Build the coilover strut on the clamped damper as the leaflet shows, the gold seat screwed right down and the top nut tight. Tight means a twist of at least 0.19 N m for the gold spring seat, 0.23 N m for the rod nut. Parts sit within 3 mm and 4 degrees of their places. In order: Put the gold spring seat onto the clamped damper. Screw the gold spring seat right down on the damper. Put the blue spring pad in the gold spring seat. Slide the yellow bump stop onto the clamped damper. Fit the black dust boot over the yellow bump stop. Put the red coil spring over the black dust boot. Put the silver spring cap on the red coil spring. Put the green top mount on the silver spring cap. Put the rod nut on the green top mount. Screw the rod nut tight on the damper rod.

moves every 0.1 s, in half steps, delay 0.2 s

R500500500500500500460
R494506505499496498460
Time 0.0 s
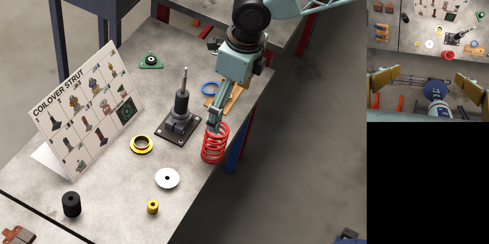C550 R553760479500600500548500588176e657622464

R485518516498490496460
R473538528497482495460
R464558537497474493460
R455570541496468491500
R450578543498464490500
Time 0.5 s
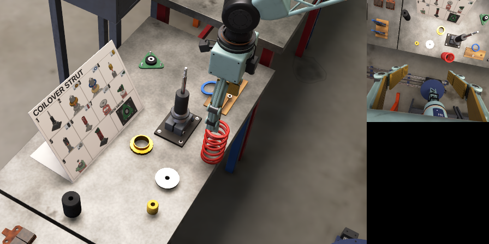C550 R550765483503600499540500592129e652625466

R449578546499462489500
R450580543500462491500
R450582543500464491500
R451582542501464493500
R449584542503464492500
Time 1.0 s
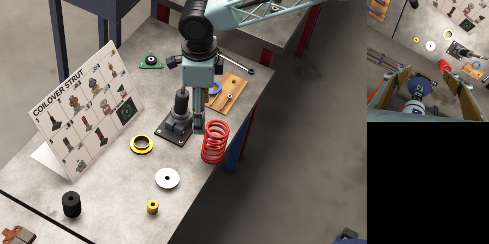C550 R537785495514599498508501600111e628641474

R451580541505464491500
R450580545506464493500
R451582547506464493500
R452584549506462493500
R451586547507462492500
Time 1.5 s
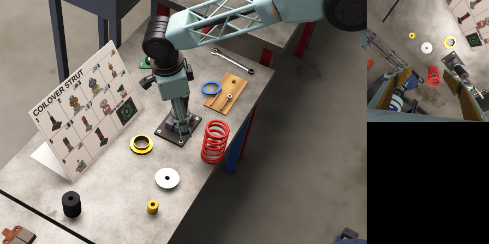C550 R524806506524597505475501597111e606663480

R453586546508462494500
R452588544511462495500
R452586544511462495500
R451584541511462495500
R449584542512462497500
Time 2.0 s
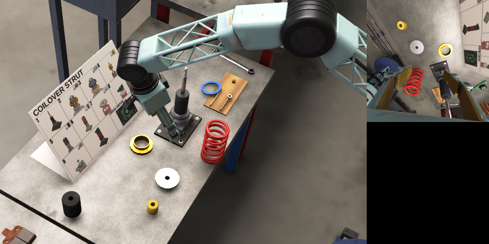C550 R512828518529594517444502583111e589687483

R446586541512462497500
R449584537513462499500
R454580535513462499500
R466566527513468500500
R477552517510476502500
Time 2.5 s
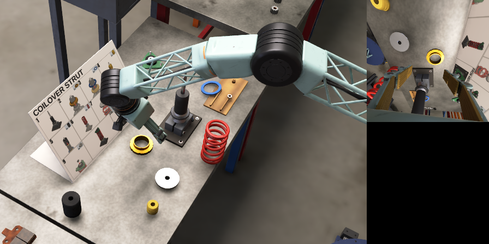C550 R500851529528590532421503561111e577712483

R490528507508486503500
R496508502504492505500
hold
R499498498
hold
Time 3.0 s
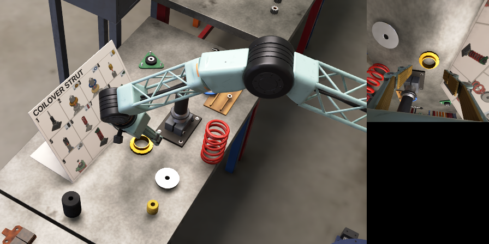C550 R496860532523588541412501548111e573721481

hold
hold
R498498501
hold
hold
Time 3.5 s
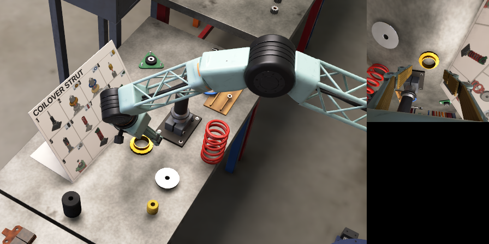C550 R496860532522588541412500548111e574720480

hold
R500516500
R500534500
R500550500
R501552497
R501546497
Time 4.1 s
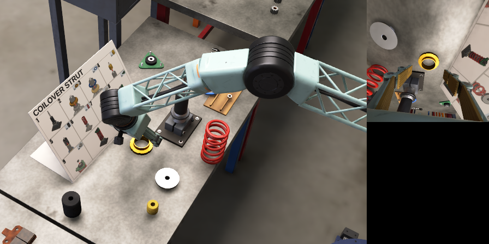C550 R495863532522588541412500548111e573722481

R502536499
R501518502
hold
R500498500
R500500500500500500460
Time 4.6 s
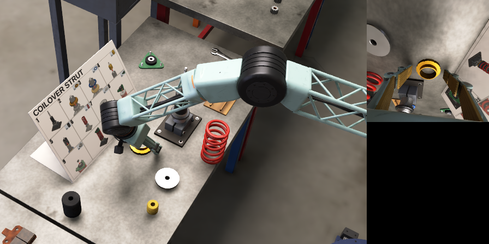C550 R496873532523588541412500548111e571730481

R500500500500500500460
R500500500500500500460
hold
R500500500500500500469
R500502500
